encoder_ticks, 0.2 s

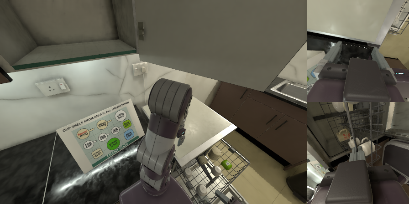R joints 5 77 24 76 -97 -60 93, 408 -26 676, -1 86 -51, -1 -51 -86, 5. L joints 30 0 12 135 0 34 -30, 273 312 970, 0 0 -100, 0 -100 0, 94. Torso joints 667. Base. Head 60 40. Camera -14 75 1553, 38 66 -64, 87 -50 0
2104,2928,2326,2911,947,1367,3109,5,2393,2043,2180,3580,2050,2438,1701,94,667,0,0,2048,2731,2503

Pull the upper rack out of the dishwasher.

2183,2935,2316,2905,876,1357,3111,0,2392,2041,2180,3582,2049,2437,1703,94,668,0,0,2048,2730,2503
